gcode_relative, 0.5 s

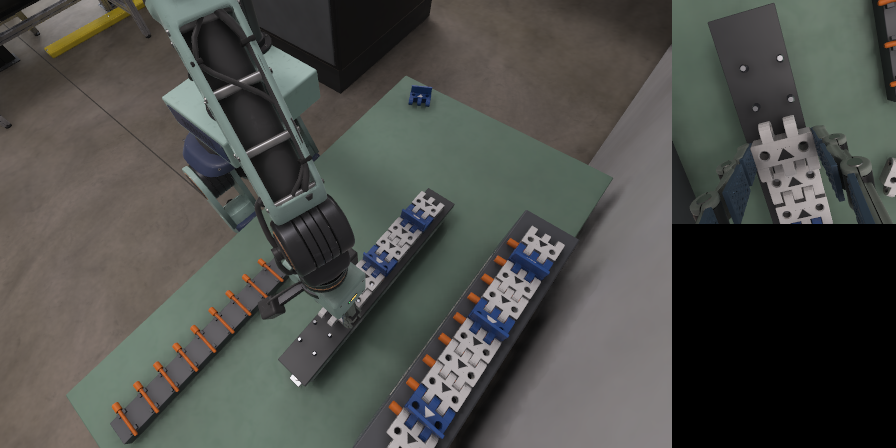R 457 -188 108, 0 0 -100, -100 -1 0, 55. Base. Camera 598 -273 708, -36 30 -88, 74 66 -8

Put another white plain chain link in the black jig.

G91 G1 X-1.3 Y2.3 Z-8.7 A0.0 B0.0 C0.0 S44.0
